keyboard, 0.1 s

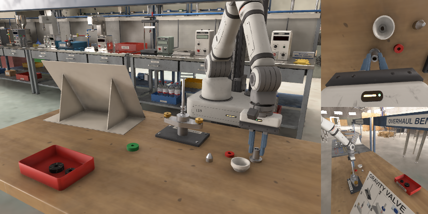R 294 383 726, 0 100 0, -86 0 51, 22. Base. Camera 420, 0 31 95, 100 1 0

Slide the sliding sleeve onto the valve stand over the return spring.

> r2 x6
